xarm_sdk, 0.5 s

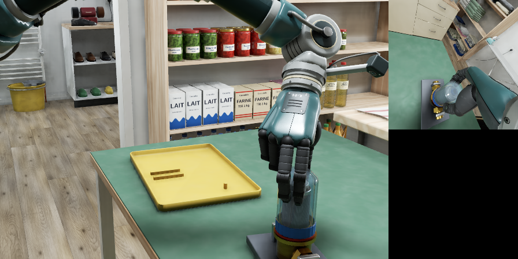R 375 -656 136, 0 0 -100, -89 -45 0, 51, tips 15 10 124, 24 77 126, 6 76 126, -10 43 56, -22 42 51. Base. Camera -122 -1050 411, 59 75 -29, 79 -62 0
arm.set_servo_cartesian([375.2, -656.4, 136.5, 179.8, 0.0, -63.0])
arm.set_gripper_position(453)
arm.move_thumb(15.5, 10.4, 124.4)
arm.move_index(23.8, 76.6, 125.6)
arm.move_middle(6.3, 76.4, 125.5)
arm.move_ring(-9.8, 42.8, 55.9)
arm.move_little(-21.8, 41.7, 50.7)
base.move(0.0, 0.0, 0.0)

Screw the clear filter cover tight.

arm.set_servo_cartesian([376.6, -657.9, 135.9, 179.9, 0.3, -8.7])
arm.set_gripper_position(579)
arm.move_thumb(14.8, 2.6, 124.4)
arm.move_index(23.8, 86.6, 125.7)
arm.move_middle(6.2, 86.3, 125.6)
arm.move_ring(-9.8, 40.8, 57.9)
arm.move_little(-21.8, 40.7, 51.7)
